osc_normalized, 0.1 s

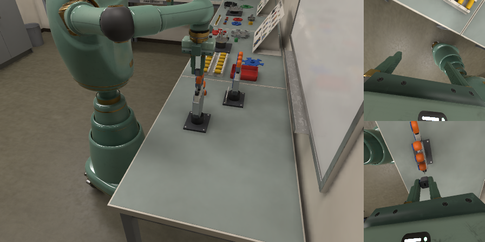R 477 -263 274, 0 0 -100, 99 -17 0, 21. L 292 437 304, 0 0 -100, 0 -100 0, 110. Base. Camera 491 -1131 711, -7 79 -61, 100 8 0

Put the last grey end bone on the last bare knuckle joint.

[-0.004, 0.000, -0.065, 0.000, 0.000, 0.000, 0.99, 0.000, 0.000, 0.000, 0.000, 0.000, 0.000, -1.00, 0.000, 0.000, 0.000]
